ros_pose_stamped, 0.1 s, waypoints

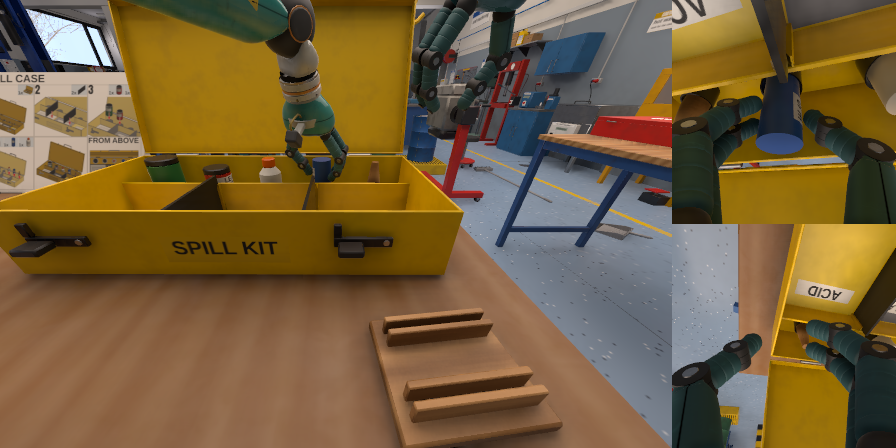R 548 -154 1063, 24 7 -97, -26 97 0, 40, tips 0 -29 146, 12 28 146, -12 28 146. L 659 33 931, 39 -12 -91, 29 96 0, 37, tips 0 27 145, 12 -27 146, -12 -28 146. Base. Head 0 30. Camera 199 0 1066, 87 0 -50, 0 -100 0
right_pose: {position: {x: 0.5484, y: -0.1535, z: 1.0632}, orientation: {x: -0.128, y: 0.983, z: 0.019, w: 0.127}}
right_gripper: {position: 0.0398}
right_thumb: {thumb_x: 0.0000, thumb_y: -0.0290, thumb_z: 0.1457}
right_index: {index_x: 0.0115, index_y: 0.0279, index_z: 0.1464}
right_middle: {middle_x: -0.0115, middle_y: 0.0278, middle_z: 0.1464}
left_pose: {position: {x: 0.6591, y: 0.0331, z: 0.9311}, orientation: {x: 0.145, y: 0.968, z: -0.033, w: 0.204}}
left_gripper: {position: 0.0374}
left_thumb: {thumb_x: 0.0000, thumb_y: 0.0266, thumb_z: 0.1452}
left_index: {index_x: 0.0115, index_y: -0.0274, index_z: 0.1463}
left_middle: {middle_x: -0.0115, middle_y: -0.0284, middle_z: 0.1462}
base: {forward: 0.0000, left: 0.0000, turn_left: 0.000}
head: {pan: 0.000, tilt: 0.523}

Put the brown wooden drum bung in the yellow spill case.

right_pose: {position: {x: 0.5477, y: -0.1539, z: 1.0628}, orientation: {x: -0.128, y: 0.983, z: 0.018, w: 0.127}}
right_gripper: {position: 0.0400}
right_thumb: {thumb_x: 0.0000, thumb_y: -0.0291, thumb_z: 0.1450}
right_index: {index_x: 0.0115, index_y: 0.0277, index_z: 0.1464}
right_middle: {middle_x: -0.0115, middle_y: 0.0282, middle_z: 0.1461}
left_pose: {position: {x: 0.6591, y: 0.0328, z: 0.9322}, orientation: {x: 0.145, y: 0.967, z: -0.033, w: 0.205}}
left_gripper: {position: 0.0556}
left_thumb: {thumb_x: 0.0000, thumb_y: 0.0363, thumb_z: 0.1452}
left_index: {index_x: 0.0115, index_y: -0.0363, index_z: 0.1463}
left_middle: {middle_x: -0.0115, middle_y: -0.0373, middle_z: 0.1461}
base: {forward: 0.0000, left: -0.0005, turn_left: 0.000}
head: {pan: 0.008, tilt: 0.517}
